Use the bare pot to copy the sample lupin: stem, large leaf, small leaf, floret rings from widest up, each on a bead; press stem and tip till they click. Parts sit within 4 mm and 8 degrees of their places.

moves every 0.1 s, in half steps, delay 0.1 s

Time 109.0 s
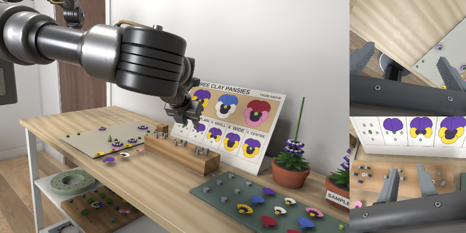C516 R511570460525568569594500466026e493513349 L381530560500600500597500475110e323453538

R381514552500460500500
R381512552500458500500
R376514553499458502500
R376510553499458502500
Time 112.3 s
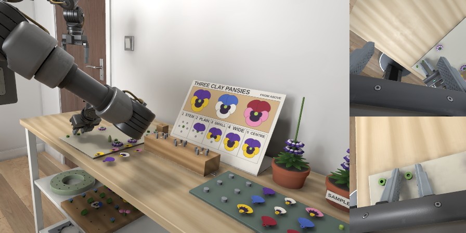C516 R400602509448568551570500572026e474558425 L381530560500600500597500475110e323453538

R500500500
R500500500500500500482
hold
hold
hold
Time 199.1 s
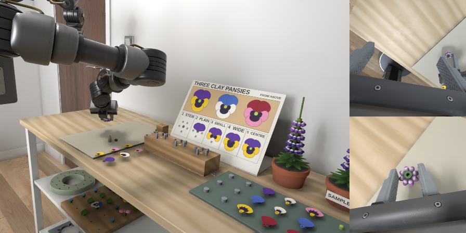C516 R432586524495568573600500506035e486519437 L381530560500600500597500475110e323453538

R606454444500522500500
R608458443498524499500
R609460441498524499500e540458419
R607462441500524500500e535458417
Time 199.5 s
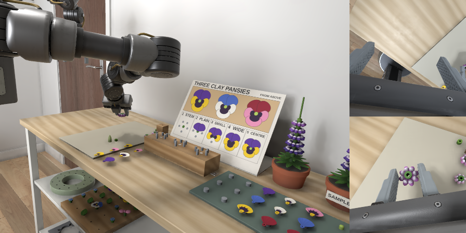C516 R452577513506568573600500492035e495511421 L381530560500600500597500475110e323453538

R608464439500524500500
R608464439500524500500
R607466441500524500500
R607466441500524500500
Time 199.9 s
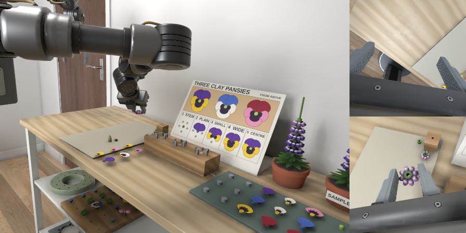C516 R476570500519568571597500474035e500505404 L381530560500600500597500475110e323453538

R606466442500524500500
R611464442498524499500e509474421
R611464442498524499500e505474426
R603462445500524500500e500476433
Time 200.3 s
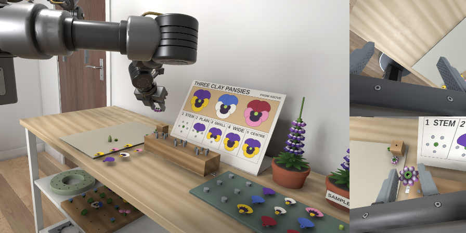C516 R494564490528568567592500461035e502501388 L381530560500600500597500475110e323453538

R593464448500522500500e499482441
R589464448500522500500
R597462445500522500500
R602458443500524500500
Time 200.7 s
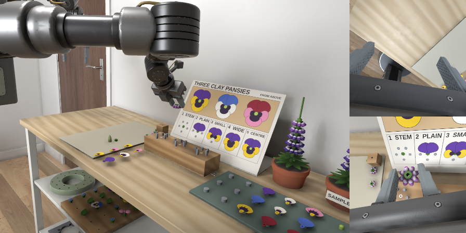C516 R515556478539568562584501447035e501498376 L381530560500600500597500475110e323453538

R606454442498526499500
R606454444499526497500
R607458447501526498500
R606458449500526500500e495486481
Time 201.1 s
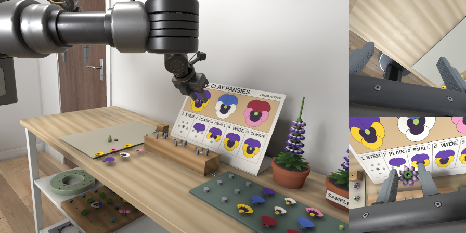C516 R535547468549568555574500433035e500496368 L381530560500600500597500475110e323453538

R609456446500526500500e495482485
R607456445500526500500
R604460442500526500500
R603460441499526497500
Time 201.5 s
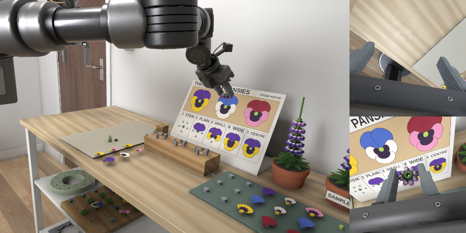C516 R553540458556568547564501423035e499494366 L381530560500600500597500475110e323453538

R605460440499526497500
R607462441499526497500
R608464443500528500500
R608466443500526500500
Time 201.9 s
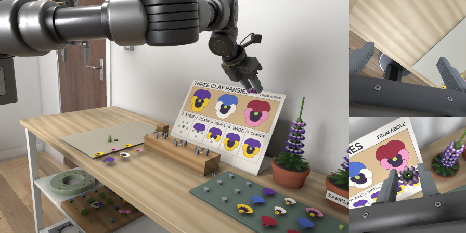C516 R574533447563568536549500413035e499492369 L381530560500600500597500475110e323453538

R608470443500524500500e504476543
R606476444499516497500
R600486446499510497500
R581500456
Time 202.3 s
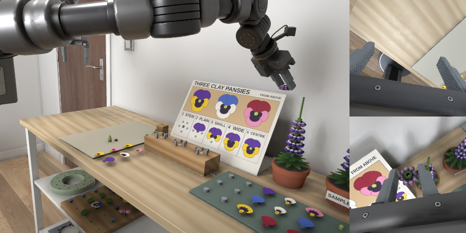C516 R594529436567569529539500408035e500488378 L381530560500600500597500475110e323453538

R554516470
R528522486
R510514496
hold
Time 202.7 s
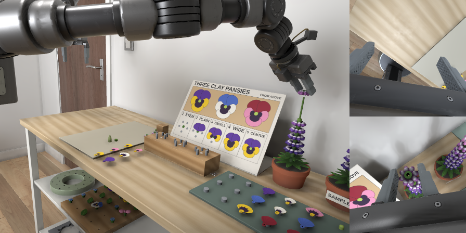C516 R602532432567568528538500408035e501489383 L381530560500600500597500475110e323453538

hold
hold
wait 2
R502502501
R501504503
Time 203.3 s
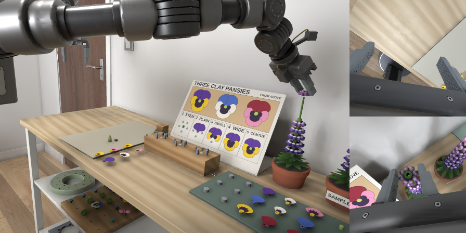C516 R602532432567568528538500408035e501489383 L381530560500600500597500475110e323453538

R499510502
R497516501
hold
hold
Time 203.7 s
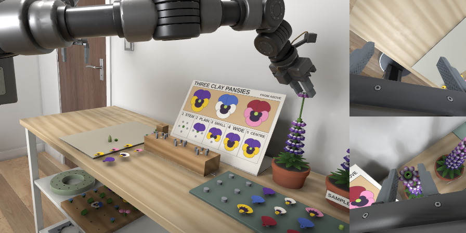C516 R601534432567568528538500408035e501490383 L381530560500600500597500475110e323453538

R500500500
hold
hold
R500522500
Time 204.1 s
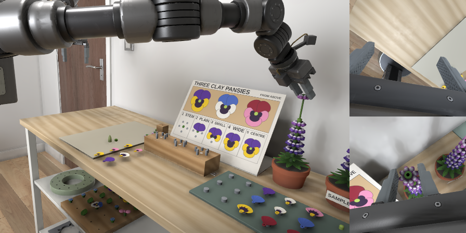C516 R602534432567568528538500408035e501490383 L381530560500600500597500475110e323453538

R501548498
R501566498
R501568498
R498554499
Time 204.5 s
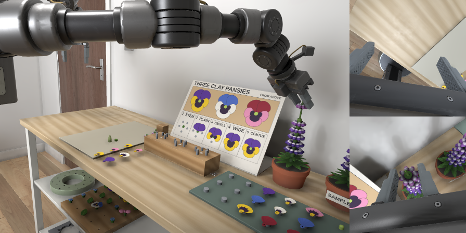C516 R602545432567568528538500408035e501496381 L381530560500600500597500475110e323453538

R496534498500500500514
R498514499
hold
hold
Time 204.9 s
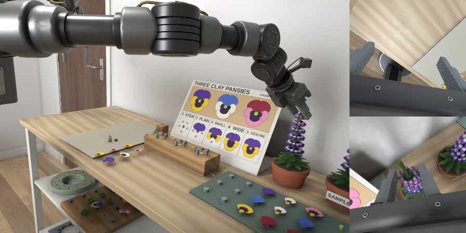C516 R602550432567568528538500408049e501498381 L381530560500600500597500475110e323453538

hold
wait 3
R498498499
hold
R498498499
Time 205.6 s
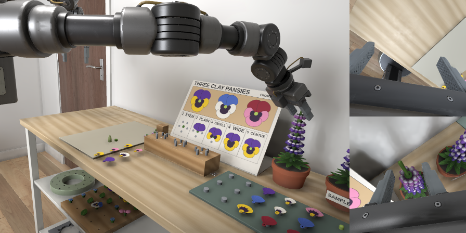C516 R601550432567568528538500408049e501498381 L381530560500600500597500475110e323453538

hold
hold
R479488493
R456476486
R427466487
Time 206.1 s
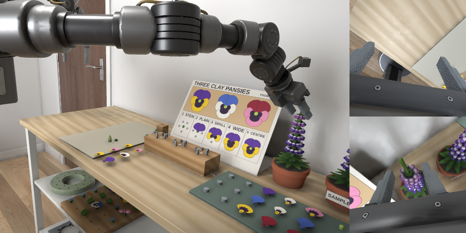C516 R596547430568568528538500408049e501497375 L381530560499600500597500475110e323453538

R413466496500496500500
R407474520500484500500
R413484542500472500500
R421496554499462502500
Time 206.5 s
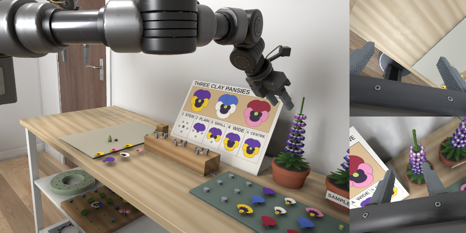C516 R581542433565568534546500411049e498497362 L380530560500600500597500475110e323453538

R429502557499458502497
R429508555501456503507
R428510559502456501504
R428512559500456500500
